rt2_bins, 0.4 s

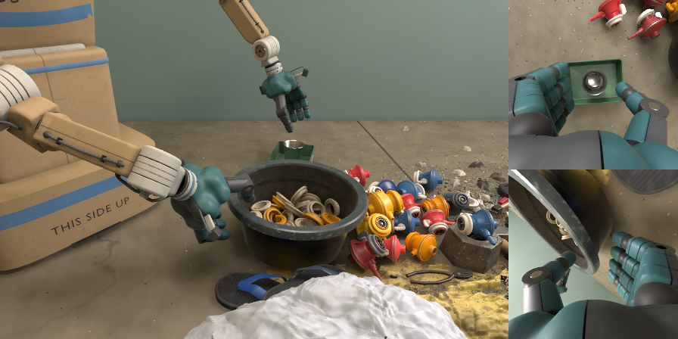R 584 186 161, -7 74 -67, -51 -60 -61, 67, tips 0 -48 180, 43 45 184, 14 45 184, -14 45 184, -43 45 184. L 375 711 190, 38 16 -91, 39 -92 0, 87, tips 0 58 180, 43 -55 183, 14 -55 183, -14 -55 183, -43 -55 183. Camera 1077 -292 624, -58 66 -47, 74 67 2

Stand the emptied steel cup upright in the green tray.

0 112 91 165 128 128 128 144 128 128 128 128 128 128 128 128 128 128 128 128 128 128 128 128 128 128 128 128 128 113 128 128 128 128 128 128 128 128 128 128 128 128 128 128 128
